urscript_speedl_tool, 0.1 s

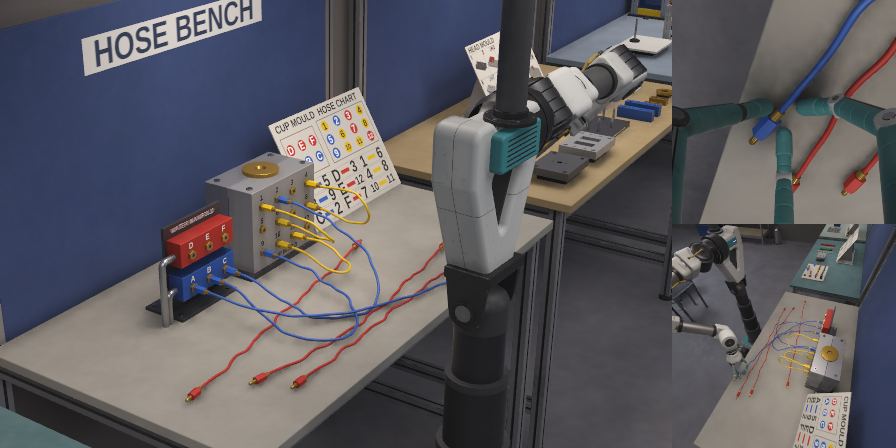R 336 1145 2367, 7 96 27, -76 -12 64, 23, tips 0 -18 200, 15 10 199, -15 9 200. Base. Camera 1159, 0 40 92, 100 0 0

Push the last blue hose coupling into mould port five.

speedl(in_tool([0.000, 0.000, 0.000, 0.00, 0.00, 0.00]), a=5)
rq_move(235)
set_thumb([0.000, 0.025, 0.000])
set_index([-0.033, -0.019, -0.006])
set_middle([0.028, -0.010, 0.003])
set_base([0.000, 0.000, 0.00])
